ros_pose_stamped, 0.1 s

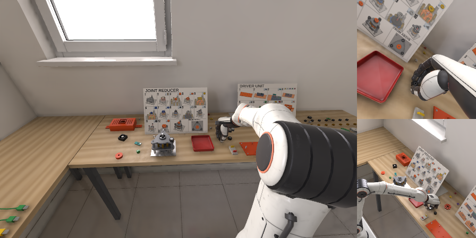R 646 -143 21, 0 0 -100, 100 -2 0, 15, tips 21 52 176, 33 89 178, 9 88 177, -14 61 79, -31 59 72. Base. Camera 29 152 586, 83 -4 -56, -5 -100 0
pose: {position: {x: 0.6456, y: -0.1430, z: 0.0209}, orientation: {x: 0.713, y: 0.702, z: 0.002, w: 0.001}}
gripper: {position: 0.0155}
thumb: {thumb_x: 0.0212, thumb_y: 0.0518, thumb_z: 0.1760}
index: {index_x: 0.0334, index_y: 0.0886, index_z: 0.1778}
middle: {middle_x: 0.0086, middle_y: 0.0884, middle_z: 0.1775}
ring: {ring_x: -0.0142, ring_y: 0.0614, ring_z: 0.0792}
little: {little_x: -0.0311, little_y: 0.0591, little_z: 0.0720}
base: {forward: 0.0000, left: 0.0000, turn_left: 0.000}

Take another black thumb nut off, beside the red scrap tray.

pose: {position: {x: 0.6454, y: -0.1428, z: 0.0180}, orientation: {x: 0.712, y: 0.702, z: 0.002, w: 0.001}}
gripper: {position: 0.0005}
thumb: {thumb_x: 0.0222, thumb_y: 0.0618, thumb_z: 0.1730}
index: {index_x: 0.0324, index_y: 0.0827, index_z: 0.1766}
middle: {middle_x: 0.0086, middle_y: 0.0824, middle_z: 0.1755}
ring: {ring_x: -0.0144, ring_y: 0.0618, ring_z: 0.0788}
little: {little_x: -0.0305, little_y: 0.0590, little_z: 0.0721}
base: {forward: -0.0001, left: -0.0001, turn_left: 0.000}
